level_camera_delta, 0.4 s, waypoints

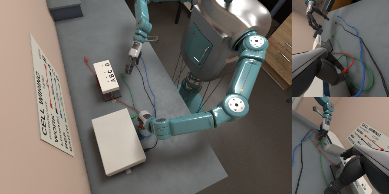R -29 707 597, -13 94 -32, -36 -34 -87, 96, tips 15 -12 123, 21 106 124, 4 106 125. L 23 784 287, -24 97 -10, 39 0 -92, 2, tips 16 -33 124, 17 -56 125, 7 -45 63. Base. Camera 1711, 5 87 50, 100 -6 0

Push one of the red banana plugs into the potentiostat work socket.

R500500500 L498500499500500500498t501486495i502513494m500500500 B500500500
